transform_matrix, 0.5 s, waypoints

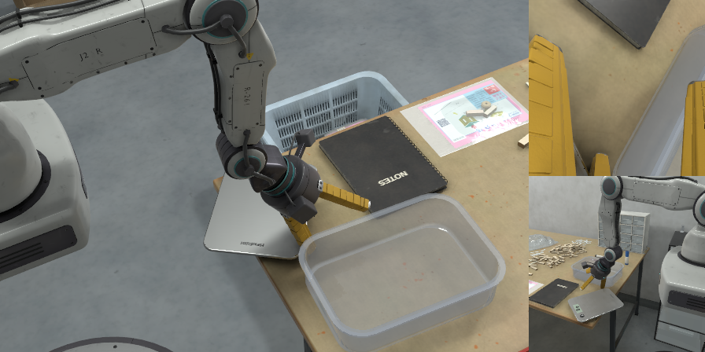R 536 -69 42, 56 -8 -82, 63 -59 50, 100. Camera 132 -848 1054, 24 65 -72, 90 -42 -8
matrix: 0.528 0.634 0.565 0.536 0.801 -0.593 -0.083 -0.069 0.282 0.496 -0.821 0.042; gripper: 0.100

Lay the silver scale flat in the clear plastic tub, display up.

matrix: 0.536 0.628 0.565 0.499 0.794 -0.601 -0.085 -0.067 0.287 0.494 -0.821 0.056; gripper: 0.101
